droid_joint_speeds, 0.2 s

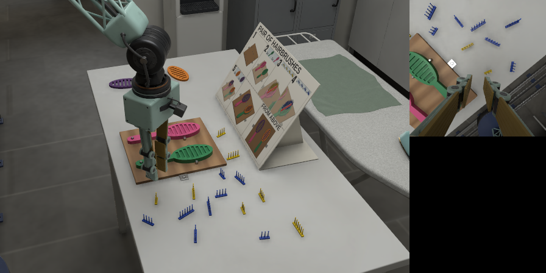R joints 26 43 96 0 42 24, 765 -360 971, 0 0 -100, -77 -64 0, 31. Torso joints 153. Base. Camera 571 -1287 1779, 27 75 -60, 95 -32 1

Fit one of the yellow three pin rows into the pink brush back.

[0.04, 0.01, -0.01, 0.00, 0.00, -0.76, 0.82, 0.000, 0.000, 0.000, 0.00]
